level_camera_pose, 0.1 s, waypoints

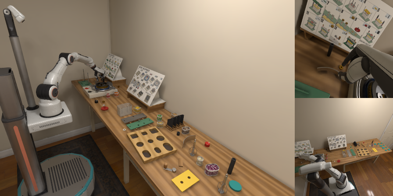R -561 665 1969, -9 98 15, 84 0 54, 14, tips 21 41 177, 22 90 178, 9 62 105, -14 57 94, -30 55 85. Base. Camera 748, 2 41 91, 100 -5 0
R360666742491598515584500554014t500500500i500500500m500500500r500500500l500500500 B500500500

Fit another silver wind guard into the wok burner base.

R358667745491598515584500554014t500501500i499501500m500499499 B500499500
